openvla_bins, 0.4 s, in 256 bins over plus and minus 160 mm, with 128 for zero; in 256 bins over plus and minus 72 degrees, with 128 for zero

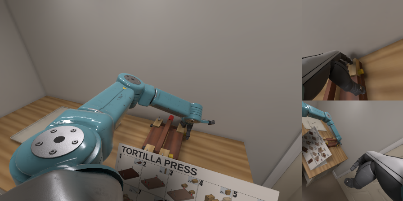R 427 63 -49, 0 85 52, 0 -52 85, 17, tips 15 24 124, 15 69 125, 7 44 74. L 182 162 763, 1 85 52, 4 52 -85, 54, tips 15 -1 125, 18 -97 125, 7 -43 74. Base. Head 60 31. Camera 612, 0 -86 -52

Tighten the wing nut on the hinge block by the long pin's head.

128 128 128 128 128 128 46 128 128 128 128 128 128 128 128 128 125 115 149 128 128 128 136 128 128 128 127 130 128 128 128 128 128 128 128 128 128
